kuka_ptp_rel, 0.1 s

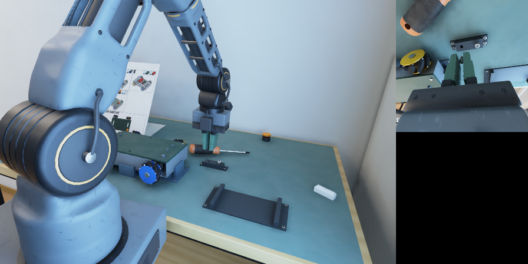R joints 17 26 111 0 43 -10, 466 -126 72, 0 0 -100, -13 -99 0, 9. Torso joints 516. Base. Camera -190 -256 362, 91 23 -35, 26 -97 3

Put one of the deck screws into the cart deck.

PTP_REL {A1 -0.67, A2 -1.54, A3 -0.08, A4 0.00, A5 1.63, A6 0.67}
GRIP(0.3)
